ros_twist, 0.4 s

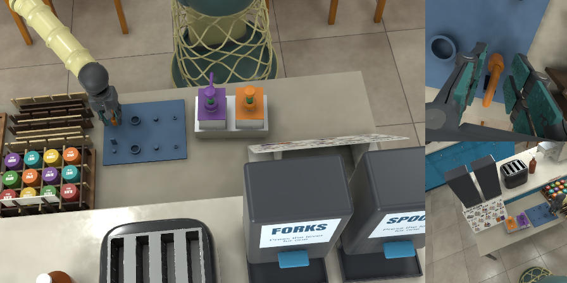R 608 -499 855, 1 0 -100, -16 -99 0, 32. Camera 1510 -271 2289, -45 5 -89, 21 98 -5

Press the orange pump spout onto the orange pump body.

twist: {linear: {x: 0.000, y: 0.000, z: -0.054}, angular: {x: 0.01, y: 0.00, z: -0.01}}
gripper: {position: 0.032}
